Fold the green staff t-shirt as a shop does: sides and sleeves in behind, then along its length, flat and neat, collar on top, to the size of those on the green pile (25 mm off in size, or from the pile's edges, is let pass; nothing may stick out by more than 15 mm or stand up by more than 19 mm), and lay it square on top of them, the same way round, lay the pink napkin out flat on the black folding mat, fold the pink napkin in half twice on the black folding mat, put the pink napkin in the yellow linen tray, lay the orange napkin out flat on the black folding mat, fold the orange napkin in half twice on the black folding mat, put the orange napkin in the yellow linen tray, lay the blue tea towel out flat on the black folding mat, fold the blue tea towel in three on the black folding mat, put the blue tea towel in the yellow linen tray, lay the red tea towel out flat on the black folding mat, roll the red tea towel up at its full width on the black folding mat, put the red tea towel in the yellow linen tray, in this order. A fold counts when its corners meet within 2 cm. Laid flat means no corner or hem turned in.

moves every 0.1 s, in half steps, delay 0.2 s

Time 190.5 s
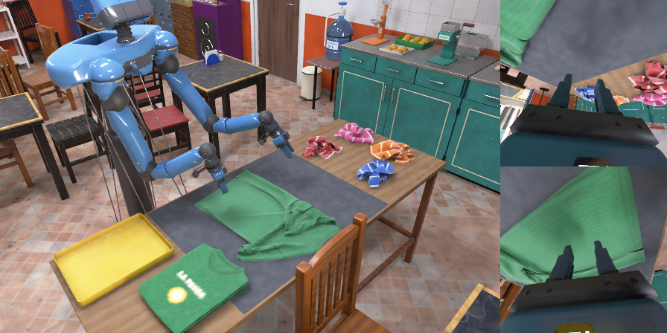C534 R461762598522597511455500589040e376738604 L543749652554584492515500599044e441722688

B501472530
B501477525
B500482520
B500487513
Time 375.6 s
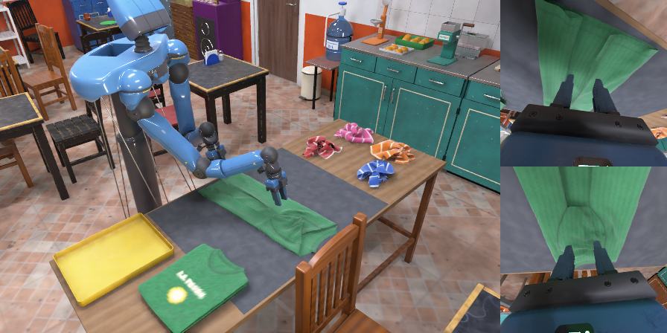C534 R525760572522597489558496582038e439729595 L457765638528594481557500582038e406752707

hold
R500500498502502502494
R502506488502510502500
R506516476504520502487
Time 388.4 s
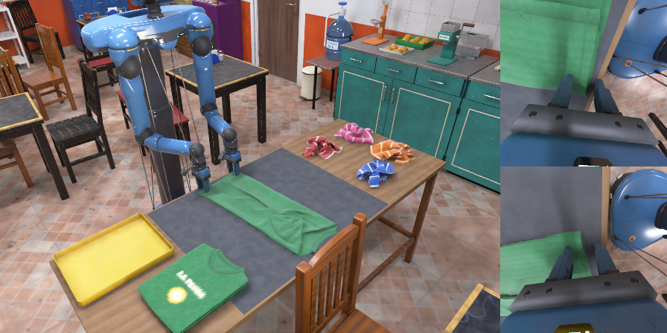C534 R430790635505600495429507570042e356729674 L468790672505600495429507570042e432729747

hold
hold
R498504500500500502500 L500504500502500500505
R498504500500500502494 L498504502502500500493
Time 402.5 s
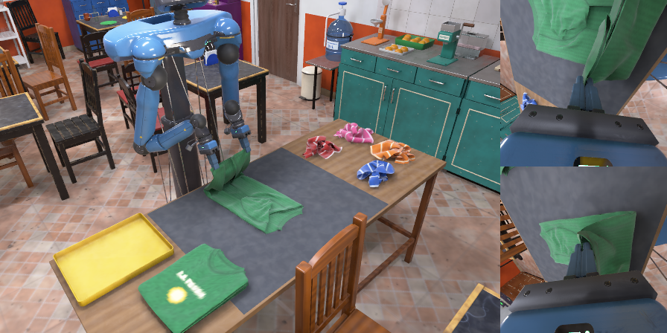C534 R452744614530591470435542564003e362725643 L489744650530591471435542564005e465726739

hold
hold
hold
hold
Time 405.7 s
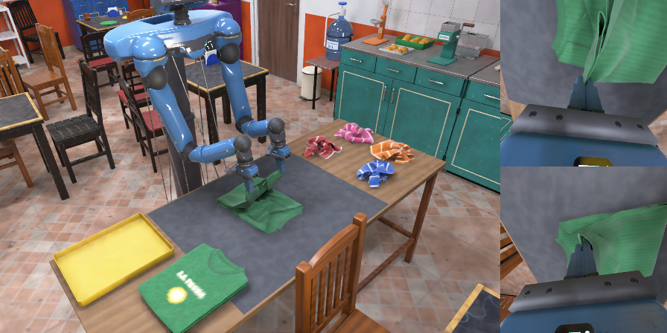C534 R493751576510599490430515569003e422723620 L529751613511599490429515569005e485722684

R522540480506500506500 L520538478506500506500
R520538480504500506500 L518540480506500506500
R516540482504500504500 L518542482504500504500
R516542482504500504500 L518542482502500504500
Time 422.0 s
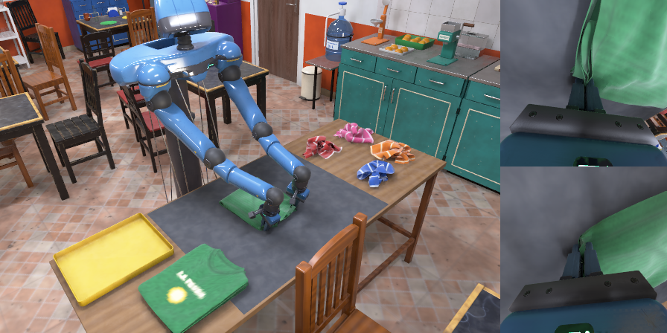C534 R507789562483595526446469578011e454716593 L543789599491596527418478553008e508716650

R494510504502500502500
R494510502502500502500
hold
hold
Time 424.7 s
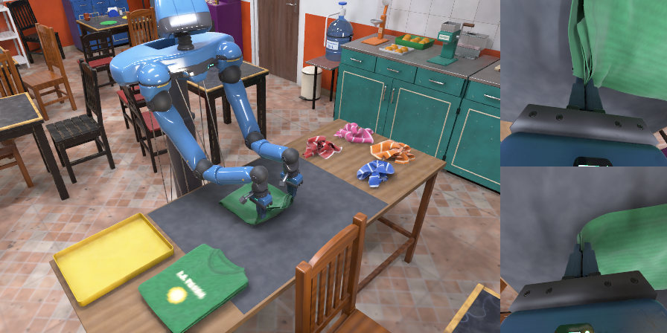C534 R504776565503600504431500573007e438739607 L540776601507599508425500566007e497736664

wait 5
R500494500 L500496500
R500484500e498490500 L500486500e500488500
R500470500e498472500 L500470500e500472500
R498456500e498462500 L498456500e500460500
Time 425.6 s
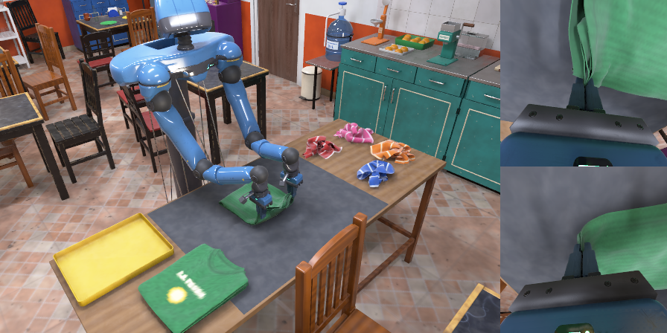C534 R504776565503600504431499573007e438739607 L540775602507599508425500566007e497736664

R498446502e500458498 L498446502e502458498
R500452502e500460500 L498452502e502460500
R500460500e500460500 L500460500e500460500
R500462500e498460500 L500462500e500460500
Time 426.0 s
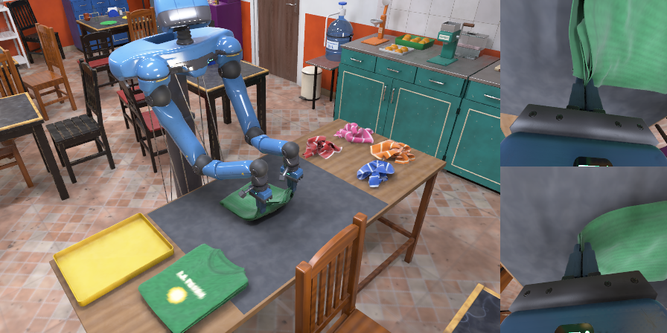C534 R504767565503600504431500573007e438731606 L540766602507599508425500566007e498728664

R500458500e498460500 L500458500e500460500
R500460500e498462500 L500460500e500460500
R500462500e498462500 L500462500e500462500
R498462500e498462500 L500462500e500462502
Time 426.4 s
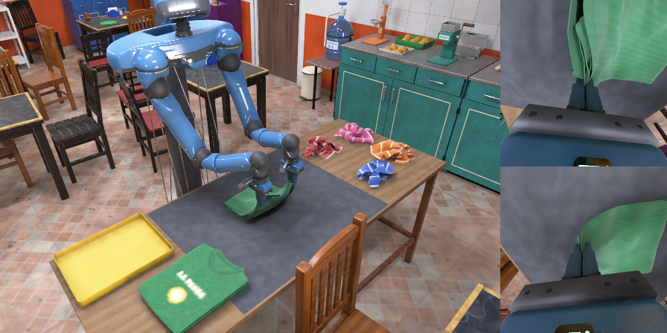C534 R504757565503600504431500573007e438722606 L540757602507599508425500566007e498719664

R500466500e496462502 L500466500e500462502
R500480500e496470502 L500478502e498468504
hold
hold
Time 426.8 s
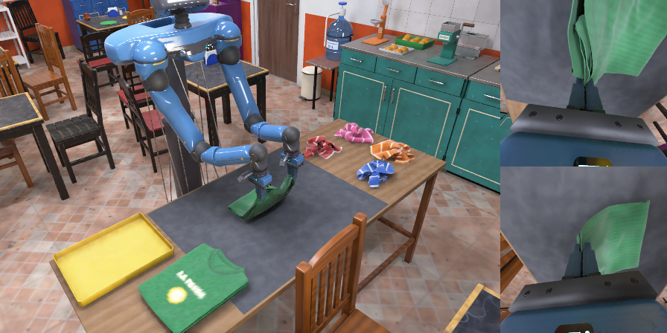C534 R504749565503600504431500573007e438713606 L540749601507599508425500566007e498711664

R500498500
L500498498
hold
hold
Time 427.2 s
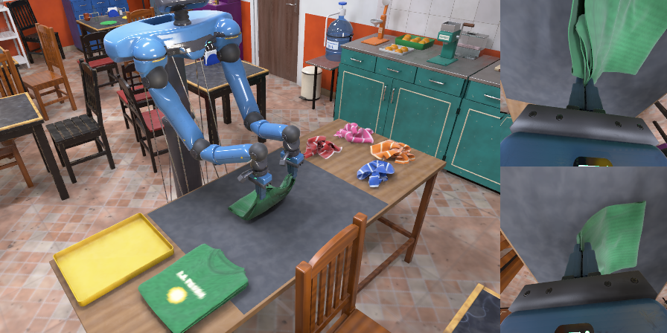C534 R504749565503600504431499573007e438712607 L540748602507599508425500566007e497709664

hold
hold
hold
R502490498496498492500 L502490498492502496500
R504478496490498486500 L502478496486504492500
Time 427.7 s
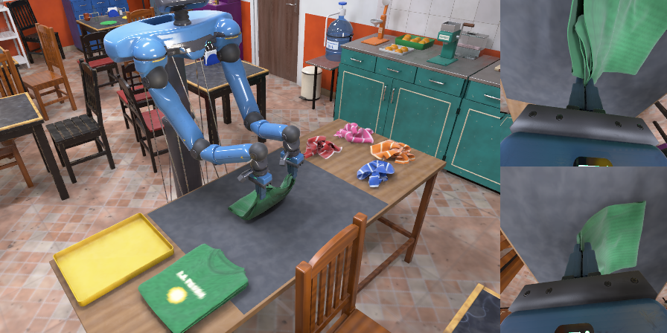C534 R504749565503600504431500573007e438712607 L540748602507599508425500566007e497709664

R502466496488498484500 L504466496484506490500
R502454496488498484500 L504454496484506490500
R504444492490498484500 L506446496484506490500
R506440490490498486500 L508444494484506490500
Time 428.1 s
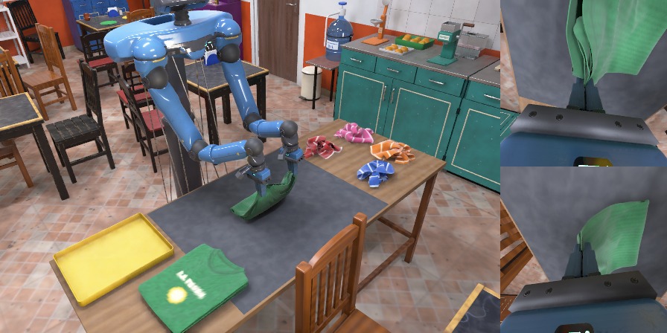C534 R505743564513599497431512571007e436714608 L541743601513599498428511568007e496711667

R508440490490498486500 L510444492484506490500
R508442492490498484500 L512446492484504490500
R508448490490500486500 L512450490486504490500
R508452490492502488500 L514452488490504490500
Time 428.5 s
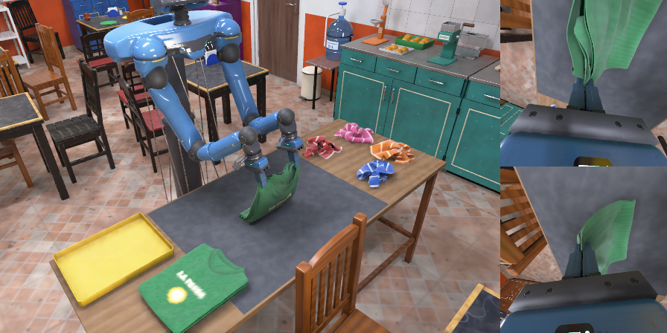C534 R506730562525596490432525569007e435714608 L543731599520597485432525569007e496712668

R512450488492504488500 L516452486490504490500
R514450484492504488500 L518450484490504492500
R514452484492502486500 L520450480490506492500
R512458486492502486500 L520452478490506490500
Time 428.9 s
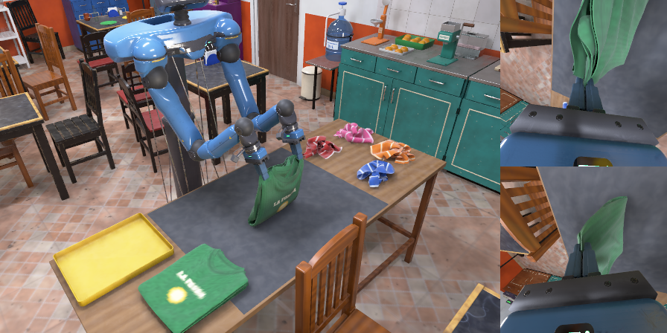C534 R508719560534593483436536568007e436713607 L546720596526593476436535569007e497711667

R512460488492504488500 L520458478490504490500
R512462490494504488500 L522464478490504490500
R512466492498510490500 L526468474492512492500
R510472494500518494500 L530470470496518492500
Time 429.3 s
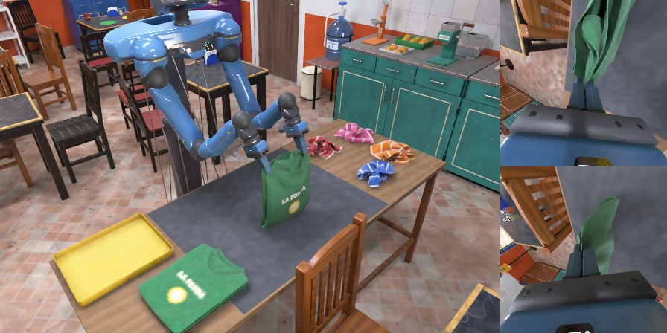C534 R511710557542588477442545567007e437711605 L551710591531589468442545568007e499708664

R514476500502520494500 L537474467498520492500
R518476502502520494500 L541476463498520492500
R518476504502520494500 L543476463498520492500
R518480506504520496500 L543478463498520492500
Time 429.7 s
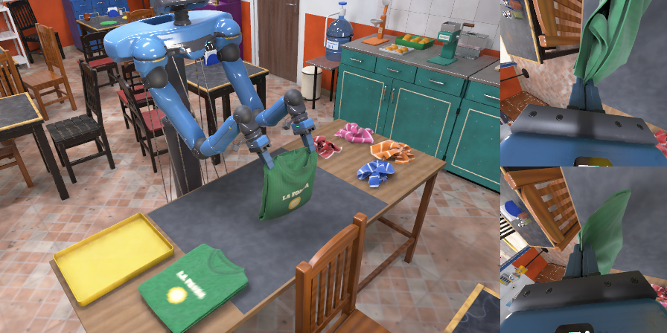C534 R514704556544586472453548574007e440709605 L559704584532587462454550574007e504703660

R518482506504522496500 L541482465498520492500
R518486506502522494500 L535486465498520492500
R516490506504518494500 L529490468498520492500
R516492506506518496500 L524492472498516494500
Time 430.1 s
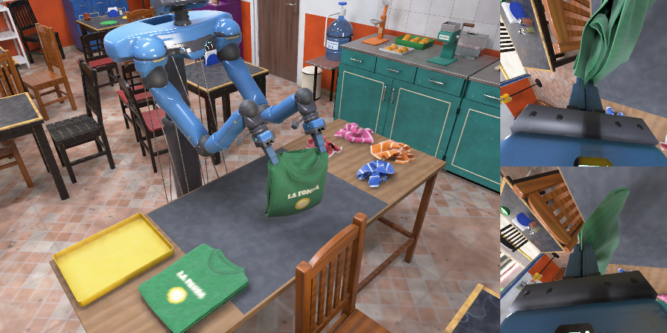C534 R518700557542585467468547582007e445706605 L568700576531585456468552579007e510695656

R516492506506518498500 L522494472498514494500
R516494506506516498500 L520496470498516492500
R514496506506518498500 L520496472500516492500
R514496506504518496500 L520494472498516494500
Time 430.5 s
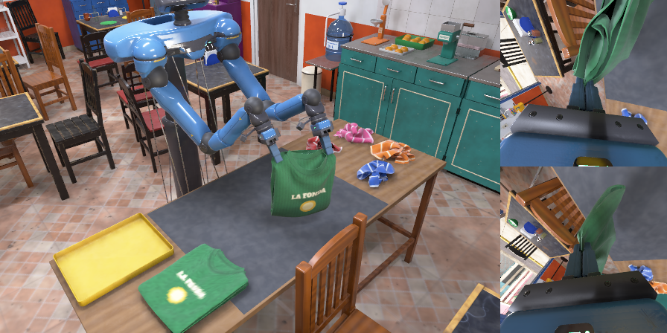C534 R522698558539585466480544587007e448704606 L573699569529583452481554582007e514689654

R514496508504518496500 L518496474498514494500
R514496508506518498500 L516496476498514492500
R512496508506516498500 L514496476498516492500
R510498508506516496500 L516496478498516494500
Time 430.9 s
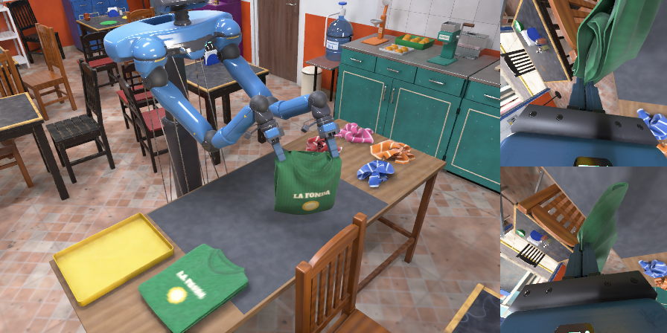C534 R526698559536586464494541591007e451702607 L578699563527581448493555583007e517683651

R512498510506518496500 L514496476498516494500
R514498512508520496500 L512496474498516494500
R516496516508520496500 L508498474498516494500
R516498518508520496500 L506498472498518494500
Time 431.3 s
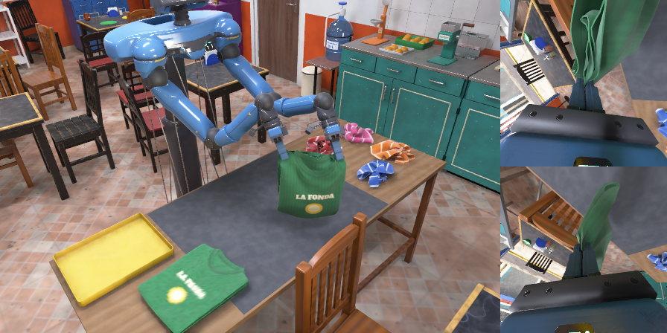C534 R529698561533587464507536593007e454700608 L581698557524579444506556583007e519677650

R514498516506520496500 L504498472498518494500
R512498512506520496500 L504496476496516494500
R510498510508520496500 L500496482496516494500
R506498508508518496500 L500496490498516494500
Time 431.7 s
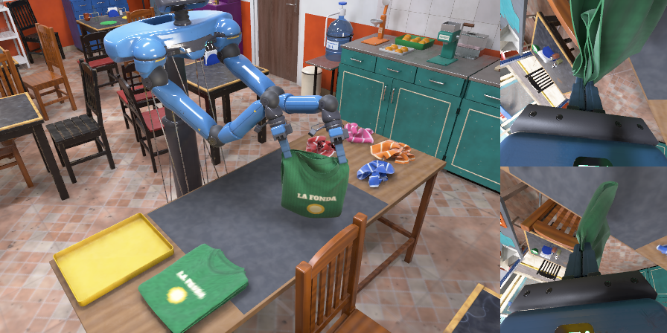C534 R532698564530588463522531593007e457697610 L583698551520578440519557580007e522669647

R502498504504512498500 L498498496498510498500
hold
L500498500
hold
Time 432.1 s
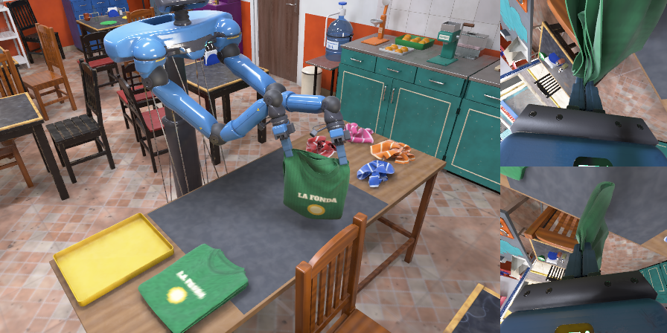C534 R533698566527589464533527591007e459695610 L583698549516576437528557577007e523665647

hold
hold
hold
hold
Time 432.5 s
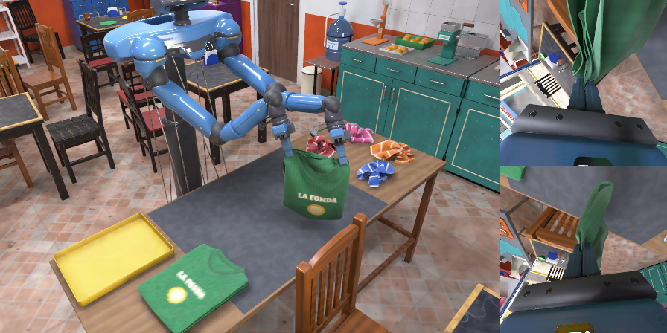C534 R533698566527589464533527591007e459695610 L583698549516576437528557577007e523665647

hold
L498498500
hold
B499498499
B498496498
B498495498
L496496500500500498500 B499496499
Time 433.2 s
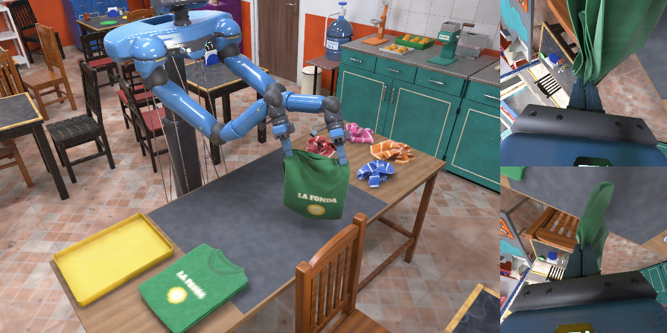C534 R533698565527589464533527591007e459695610 L583698548516576437528557577007e523665647

hold
hold
hold
hold
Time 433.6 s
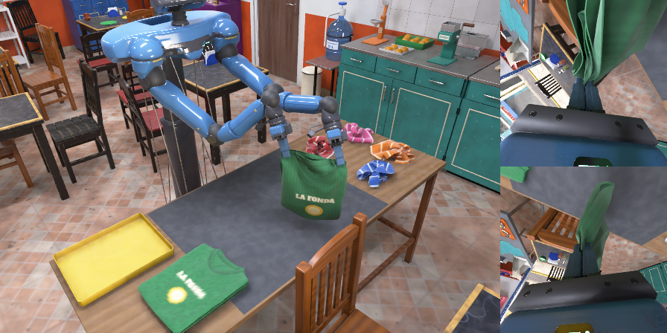C534 R530698564527589464533526591007e457695610 L580698547517576438528557577007e521665646

hold
hold
hold
hold
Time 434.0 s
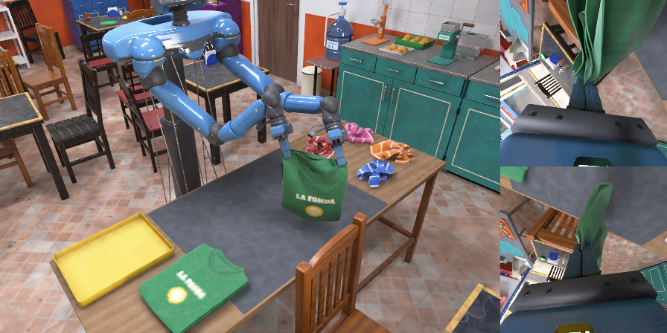C534 R531698565527589464533527591007e457695610 L581698548517576437528557577007e521665646

hold
hold
hold
hold
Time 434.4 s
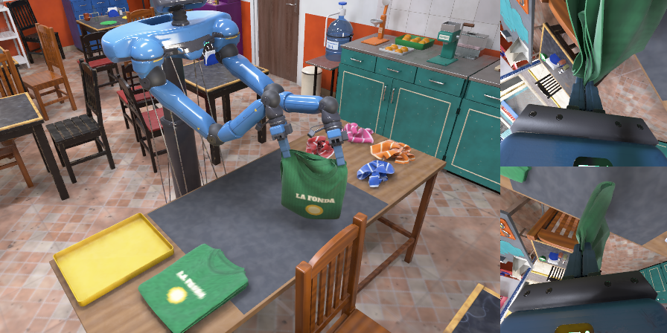C534 R531698564527589464533526591007e457695610 L580698547517576437528557577007e521665646

hold
hold
hold
hold
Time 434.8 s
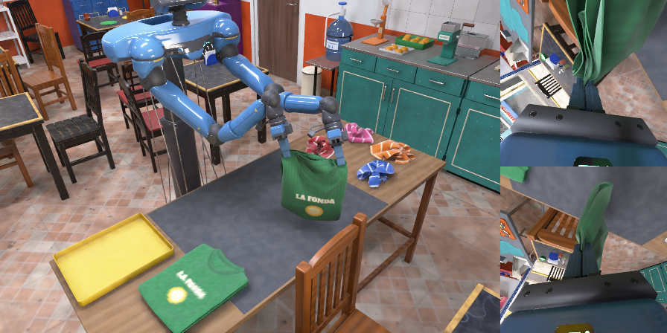C534 R531698564527589464533526591007e457695610 L580698547517576437528557577007e521665646

hold
hold
B498500500
B489500500
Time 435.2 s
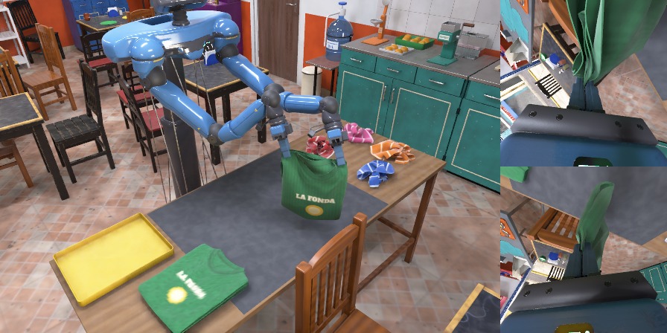C534 R531698565527589464533527591007e457695610 L581698547517576437528557577007e521665646

B475500501
B465500503
B467500503
B479501502
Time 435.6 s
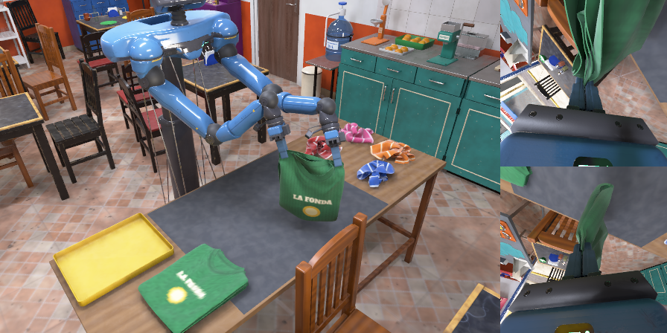C534 R527699567527590465533526591007e453695612 L577700550516577438528557577007e517665648

B493498499
B502490493
B506479486
B508470479
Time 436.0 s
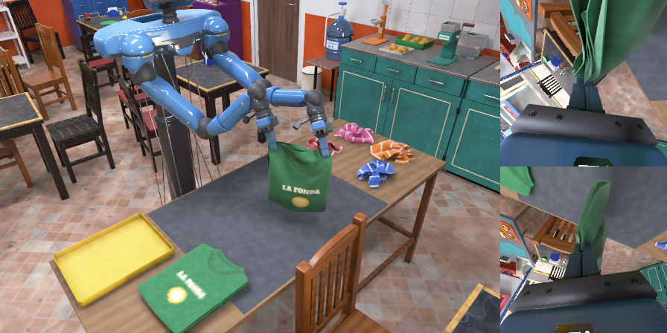C534 R518696576528589463533527590007e446695619 L568695558517575436529558576007e510665655

B508461473
B508453467
B508446463
B510441460
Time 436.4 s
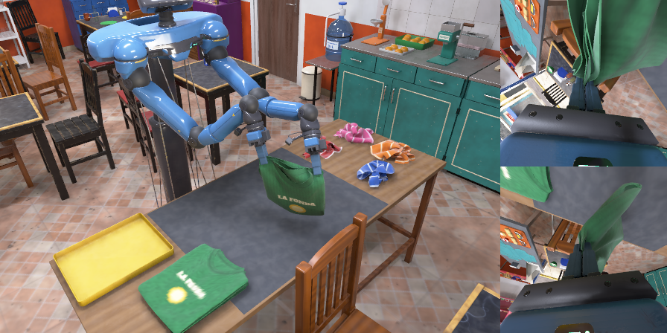C534 R504698552524589462540527588007e435695606 L552699531511576436534557575007e501665638

B511438457
B512436455
B512434454
B512434454
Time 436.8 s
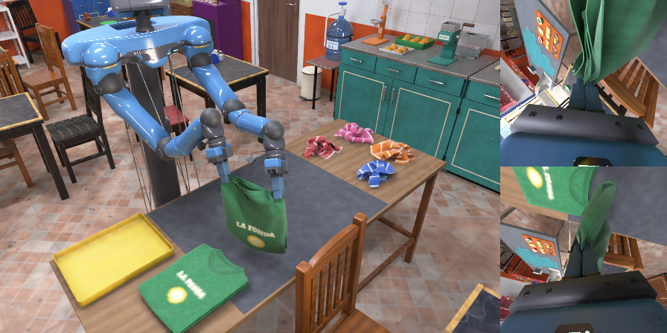C534 R468698520519589459550527582007e408695582 L513698493504576435543557570007e477665605

B510437456
B510441459
B509445462
B509452466
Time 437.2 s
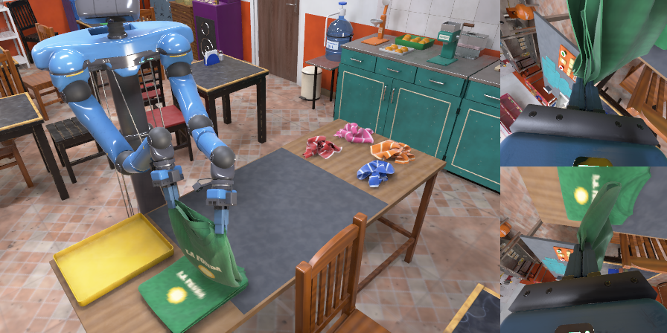C534 R424698488514589457561526575007e374695559 L465698456495576436552557563007e447665572

B508460472
B507468477
B505476483
B503486490
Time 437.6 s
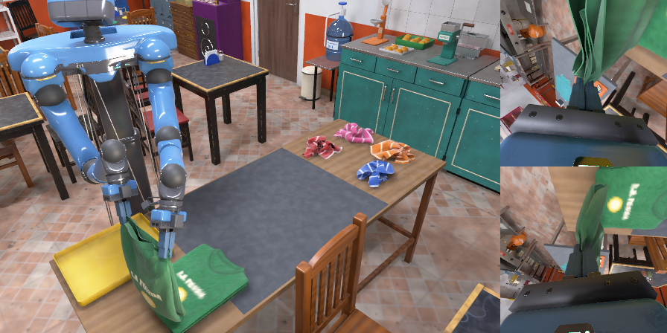C534 R392698471510589456568526568007e347695545 L430698434489576436558557558007e420665551

hold
hold
hold
hold
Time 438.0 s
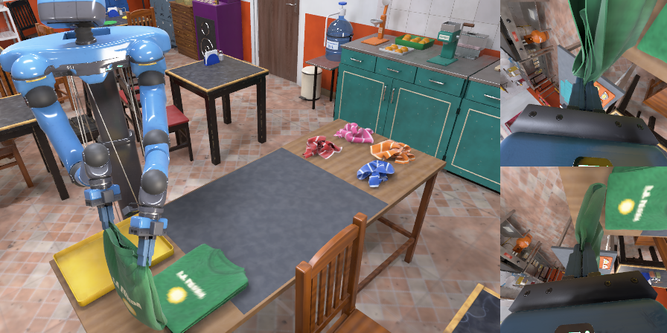C534 R383698467509589456570526566007e338695541 L420698429487576437560557556007e411665544

hold
hold
hold
hold
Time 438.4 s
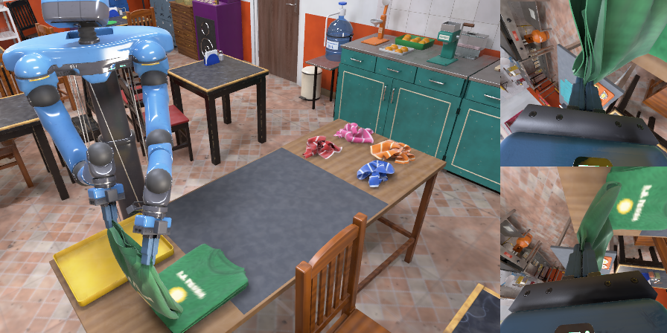C534 R385698467508589456570527566007e338695541 L421698430487576437560557556007e412665545

hold
hold
hold
hold
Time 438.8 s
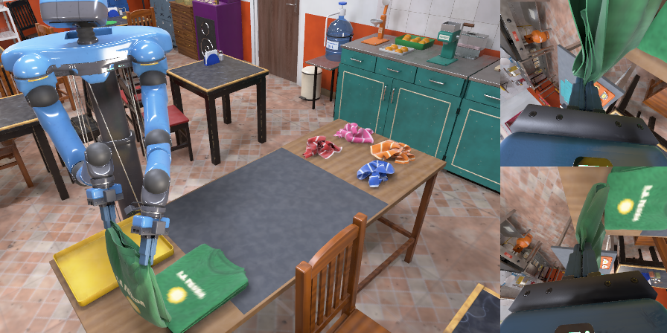C534 R384698467508589456570526566007e338695541 L421698430487576437560557556007e411665544

hold
hold
hold
hold
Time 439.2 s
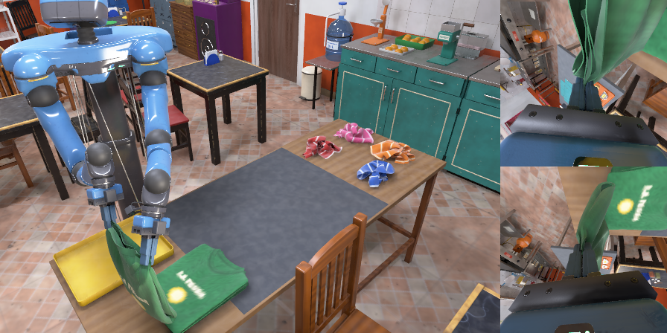C534 R384698467508589456570526566007e338695541 L421698430487576437560557556007e412665545

hold
hold
hold
hold
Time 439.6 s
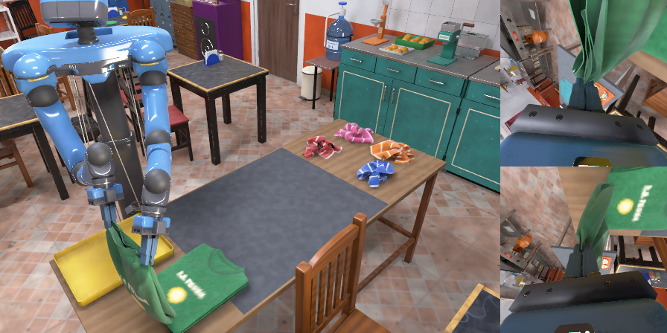C534 R384698467508589456570527566007e338695541 L421698430487576437560557556007e412665545

hold
hold
hold
hold
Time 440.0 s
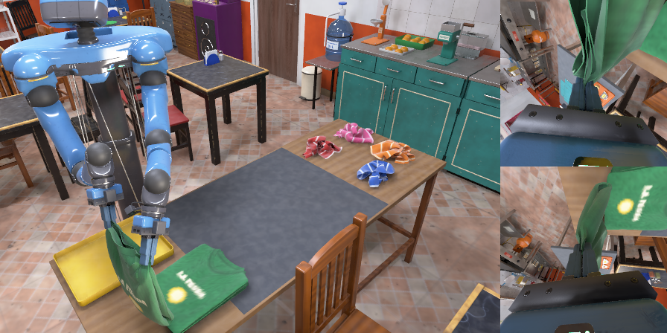C534 R384698467508589456570526566007e338695541 L421698430487576437560557556007e412665545

hold
hold
hold
hold
